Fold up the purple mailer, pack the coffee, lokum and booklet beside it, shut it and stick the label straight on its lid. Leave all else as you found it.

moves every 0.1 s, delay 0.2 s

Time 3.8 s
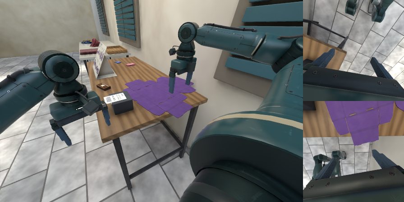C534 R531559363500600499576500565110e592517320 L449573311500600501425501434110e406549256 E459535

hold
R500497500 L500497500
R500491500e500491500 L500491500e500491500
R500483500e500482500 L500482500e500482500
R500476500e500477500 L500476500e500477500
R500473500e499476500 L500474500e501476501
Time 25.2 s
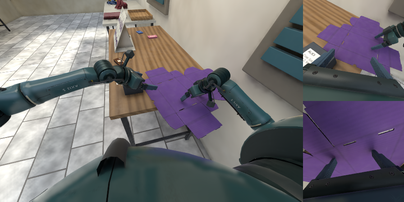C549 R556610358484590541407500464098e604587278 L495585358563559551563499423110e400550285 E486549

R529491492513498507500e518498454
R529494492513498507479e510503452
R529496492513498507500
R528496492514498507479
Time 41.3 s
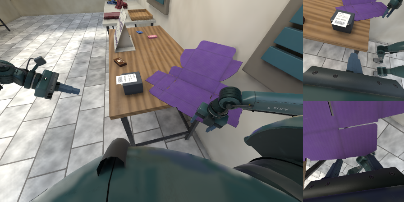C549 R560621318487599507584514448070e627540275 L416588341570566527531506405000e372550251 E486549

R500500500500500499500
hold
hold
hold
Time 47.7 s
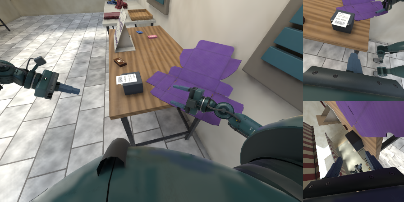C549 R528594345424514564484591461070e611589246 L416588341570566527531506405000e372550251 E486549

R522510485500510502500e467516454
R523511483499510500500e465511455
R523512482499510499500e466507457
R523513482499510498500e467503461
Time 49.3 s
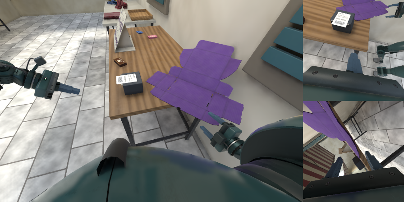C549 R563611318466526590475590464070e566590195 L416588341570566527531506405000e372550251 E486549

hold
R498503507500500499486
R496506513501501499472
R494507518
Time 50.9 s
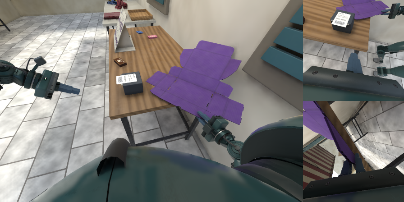C549 R558613331468525591476591466008e565600207 L417588341570566527531506405000e372550251 E486549

R500499500
hold
hold
R509502490498495500490e518492494
R517502481498491500500e534483488
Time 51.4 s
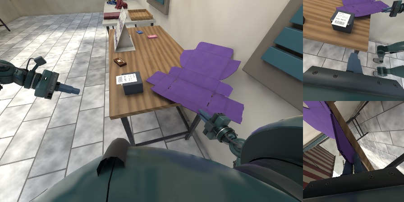C549 R558610331468525591475591466005e564600207 L417588341570566527531506405000e372550251 E486549

R523502478498489501500e534481488
R524501478498489501500
R525501479499489500500
R526501478499488500500
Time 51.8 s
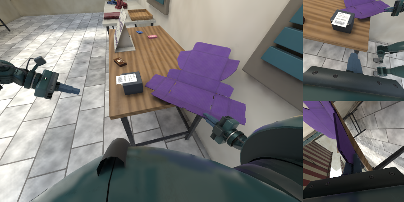C549 R565611324456526586480591463003e577594203 L416587341570566527531506405000e372550251 E486549

R526501479498487500500
R524501481498486500500
R521501484498485500500
R517500488498483500500
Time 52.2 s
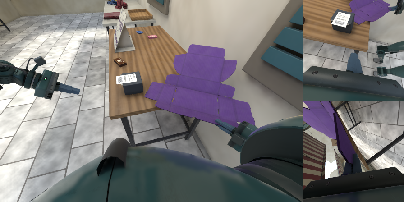C549 R576611315440525576488591460003e585590204 L417588341570566527531506405000e372550251 E486549

R511500492499482500500e524500521
R506500496499483500500e516505523
R502501498498490500500e508504515
hold
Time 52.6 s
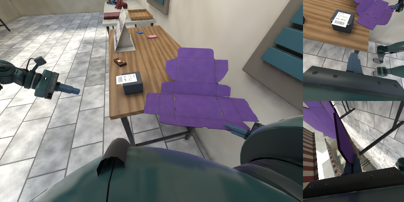C549 R583610310422525558499591458003e595590212 L416588341570566527531506405000e372550251 E486549

hold
hold
R488500501499492499500
R476500502499485499500
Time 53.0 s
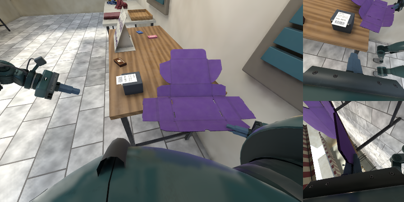C549 R583611310419525553501591458003e595591213 L416588341570566527531506405000e372550251 E486549

R467500503499482499500
R462500503499484499500
R460500499499490499500
R460501494499495499500
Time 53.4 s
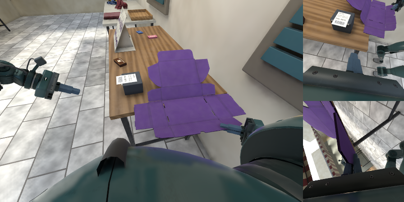C549 R572610311410526536509591459003e599592220 L416588341570566527531506405000e372550251 E486549

R460501491
R460500492499498500500
R460501492
R461501493498500500500
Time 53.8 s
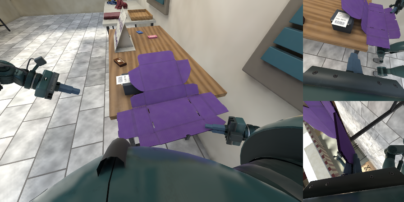C549 R555610309408526531512591460003e594594217 L417588341570566527531506405000e372550251 E486549

R461501491498501499500
R460500489499501499500
R460500489
R460499489499501500500
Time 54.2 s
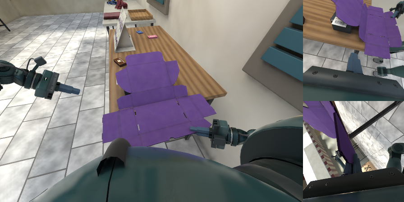C549 R537611305409526531512591459003e588595212 L417588341570566527531506405000e372550251 E486549

R460500489
R463501491499501500500
R477501495
R492501497
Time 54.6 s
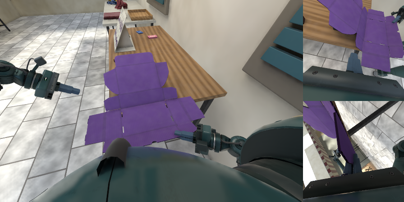C549 R520610301409526534511591459003e580596208 L417588341570566527531506405000e372550251 E486549

hold
hold
R500498501491499498500 L502512506
R500496503484499496500 L505524513500501501500
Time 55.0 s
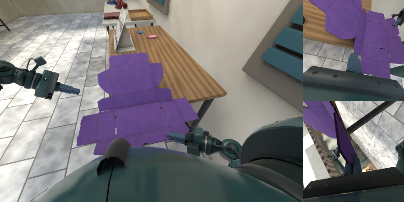C549 R516610300410525534510591459003e579596207 L416588341570566527531506405000e372550251 E486549

R499495504481499495500 L506530516
R499495504481500495500 L504527514500501500500
R499495504482500495500 L502517508
R499496504482500495500
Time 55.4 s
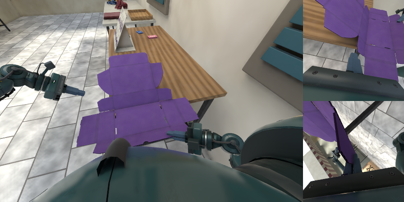C549 R516608301411536528514580442003e585598215 L418597346570567526530506405000e377555258 E486549

R499497505481500496500
R499497505481500496500
R498497505482501495500
R498497506482501495500e503508536
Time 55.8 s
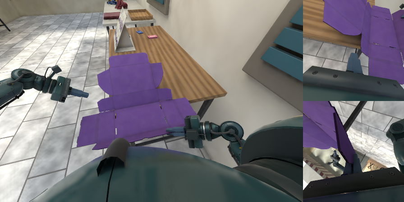C549 R515607304414548517519562423003e590602229 L419600348570566526529506405000e377556258 E486549

R499497506481501496500
R499497506481500496500
R498498507481501496500
R497499507482501496500
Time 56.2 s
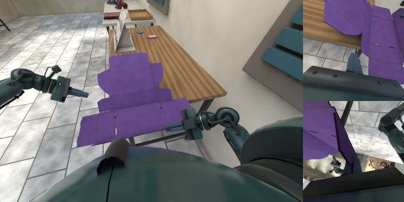C549 R515605306417556504522538410003e591604244 L419600348570566526530506405000e377556258 E486549

R497500507482501496500
R498500506483501497500
R499500504489500498500
hold
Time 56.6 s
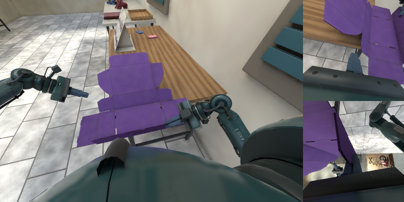C549 R514604309421560489523512403003e591604257 L419600348570567526530506405000e377556258 E486549

hold
L514511500
L527522500499501499500
L534527500
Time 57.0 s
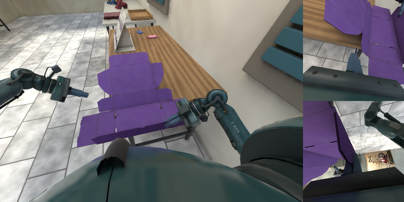C549 R514604310422561486523507403003e591604259 L419600348570566526530506405000e377556259 E486549

L532525499
L525517491
L516507481500499502500
L510496472501498506500
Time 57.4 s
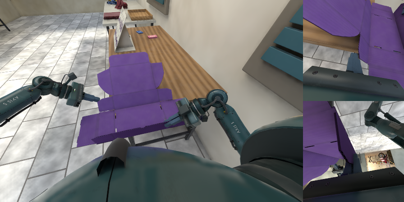C549 R514604310422561486523507403003e591604259 L433611347571566524529505404000e380561260 E486549

L511491465501497509500
L517490467501497512500
L525487475500496514500
L532485487501496513500e500479511
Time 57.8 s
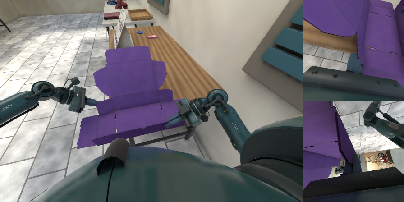C549 R514604310422560485524506403003e591604259 L436607336563572529532510406000e373555251 E486549

L535485497502496511500
L535491507503495509500
L535497514504495507500
L532505520504495506500
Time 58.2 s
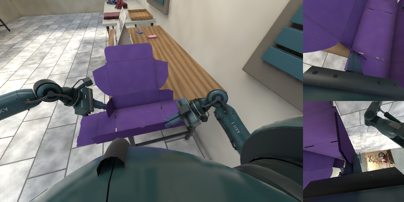C549 R514604310421560485523506403003e591604259 L450602332547582534535518408000e375549258 E486549

L526511524504495505500
L518516524504496504500
L512518521503497503500
L506512513
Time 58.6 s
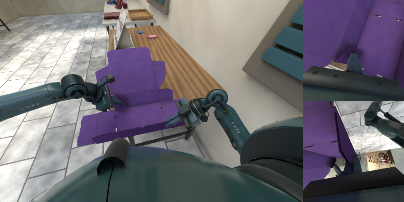C549 R514604310422560486523507403003e591604259 L462604341537583542540527412000e385551271 E486549

hold
hold
L499498499
L495484491499501499500
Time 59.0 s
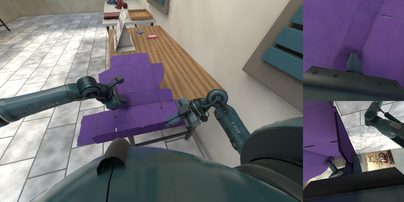C549 R514604310422560486523507403003e591604259 L465608345534583544541529414000e388553274 E486549

L490468484498502497500
L489457482498503497500
L491455481498503498500e485477486
L491466472497505497500e483482480
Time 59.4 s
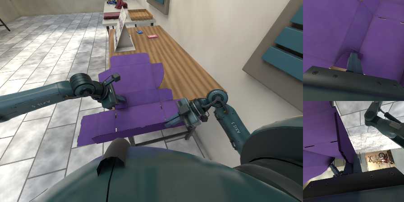C549 R514604310422560486523507403003e591604259 L462599341537583542540527412000e382548269 E486549

L491482461496507495500e480492471
Re497502499 L492496454496508495500e479499466
L493503451497509495500
L492507450497510494500
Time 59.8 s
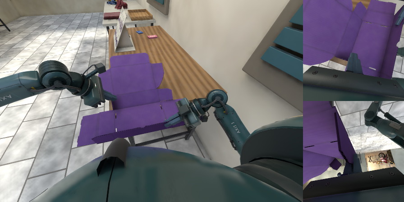C549 R514605310422560486523507403003e590604258 L458588327545582536534521408000e374544257 E486549

L491508449496510494500
L491508449496510494500
L491507449496510494500
L490507450496510494500
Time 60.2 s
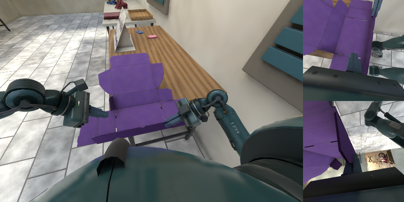C549 R514604310422560486523507403003e590604259 L455590306555579525523515404000e367545239 E486549

L491507454497509495500
L495505471498506497500
hold
hold
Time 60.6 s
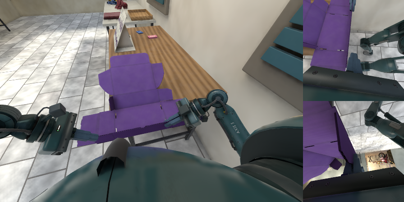C549 R514604310422560486523507403003e590604259 L451593286564575514511509401000e365543222 E486549

hold
L497518503
L493536508
L489537514
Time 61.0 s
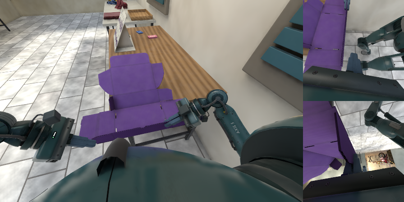C549 R514604310422560486523507403003e590604259 L451594285564575513510509401000e365544222 E486549

L487526522499498501500e501507514
L489513532498493502500e502505520
L494503541498490503500e504504528
L506499541498490503500
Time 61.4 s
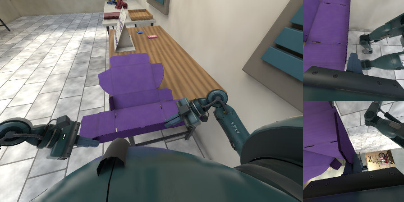C549 R514604310422560486523507403003e590604259 L446608292564576513512507401000e366548229 E486549

L519498537497491504500
R501500499499499500500 L530499529496494504500
L536499519496498503500
R500501499 L539500505496501502500
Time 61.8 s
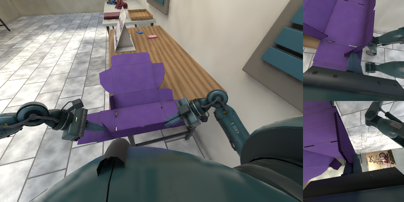C549 R514604310421560487522507403003e590604258 L451607309558580518525504403000e370550246 E486549

L540501494495502502500
L535501485495502502500
L528501482497502501500e510499517
L516501487e505499508
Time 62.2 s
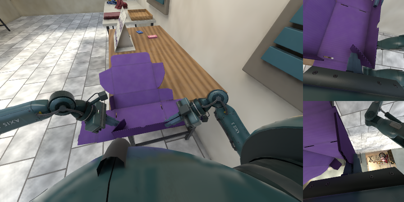C549 R514604310421560486522507403003e590604258 L467608310555583511524497403000e377553260 E486549

L505500495499501500500
hold
L498498501500500500514
L491491509501499500509
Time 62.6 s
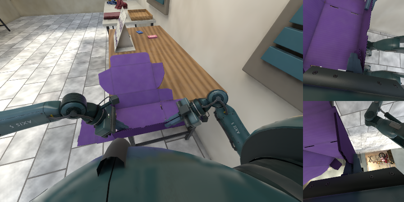C549 R514604310422560486523507403003e590604258 L473608306554584508522495403000e379552263 E486549

L483481517502499499522
L483472516502499499500
L486469511502499501527
L489474509501500504500
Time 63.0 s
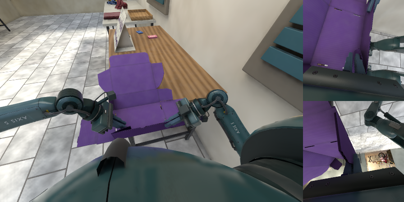C549 R514604310422560486523506403003e590604258 L468602310555583511523497403017e377549260 E486549

L488480512499500507524
L488487515498500509500
L487492516498500511522
L487495516498501513500
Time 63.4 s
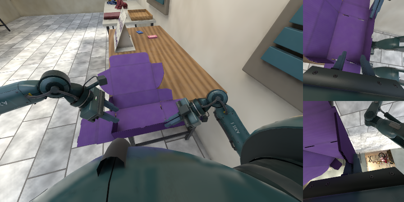C549 R514605310422560486523506403003e590604259 L463592315549587511524499403052e377543263 E486549

L487496516497501513522
L487496517497500513500
L487495517498500513521
L487495516498501514500
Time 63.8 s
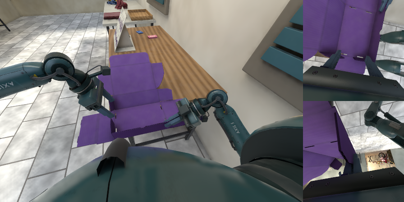C549 R514605310422560486523507403003e590604259 L457590322532594507523499403083e382538270 E486549

L487496515498501513500
L491498509498500508500
L496499503
L500500500500500501500
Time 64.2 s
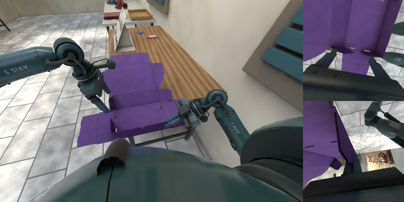C549 R514605310422560486523507403003e590604259 L452588328514599504522500403099e388533276 E486549

hold
L500501502500500500503
L497509512500498500500e503502503
L496519520500497500495e507506507
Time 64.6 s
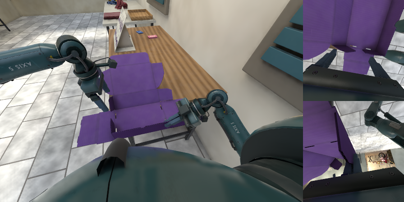C549 R514604310422560486523507403003e590604259 L452588328513599503522500403101e388533277 E486549

L498525513e505510505
L500524501e500510500
L502513488
R499500501 L504502481501500500491
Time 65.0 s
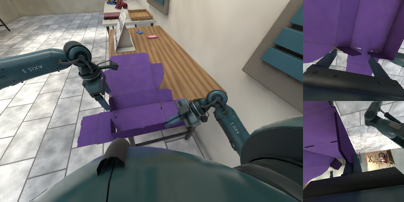C549 R514605310422560486523507403003e590604258 L450596334513599503525500403097e390537278 E486549

R498500507 L503498486
R496500514 L501499493500499500486
R496500515 L500501498
R497500512 L500502499499499500482
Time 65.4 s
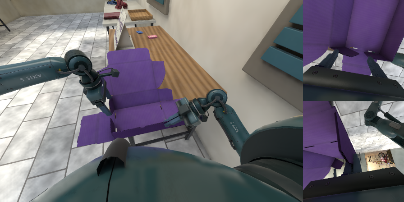C549 R513604312422560485523506403003e589604262 L451597328513599505525502403085e388537276 E486549

R498500510500500500500 L500502500
R497500510 L500503501499499500482
R497501511 L499503503500499499500
R497501514 L498504505500499499482
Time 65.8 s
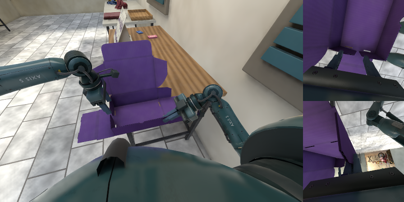C549 R512604317422560484525506403003e588604267 L451598328512599504527501404058e388537276 E486549

R495501521 L497507511500498500500
R494501526e488499521 L496510517500498500495
R495501523500500500500e488499518 L496508517
R496501516 L496505513
